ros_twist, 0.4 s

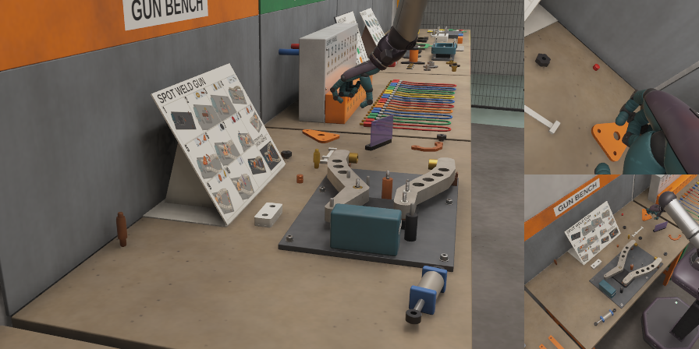R 600 -301 123, 10 -5 -99, 99 3 10, 31, tips 16 15 112, 16 78 108, 6 44 74, -10 40 66, -21 39 59. Base. Camera 293 1368 487, 31 -90 -32, -95 -32 -1

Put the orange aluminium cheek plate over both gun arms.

twist: {linear: {x: 0.093, y: -0.114, z: -0.084}, angular: {x: 0.10, y: -0.02, z: -0.63}}
gripper: {position: 0.028}
thumb: {thumb_x: -0.003, thumb_y: -0.003, thumb_z: -0.010}
index: {index_x: 0.000, index_y: 0.002, index_z: -0.002}
middle: {middle_x: 0.000, middle_y: -0.001, middle_z: 0.001}
ring: {ring_x: 0.000, ring_y: 0.000, ring_z: 0.000}
little: {little_x: 0.000, little_y: 0.000, little_z: 0.000}
cmd_vel: {linear: {x: 0.000, y: -0.001}, angular: {z: 0.000}}
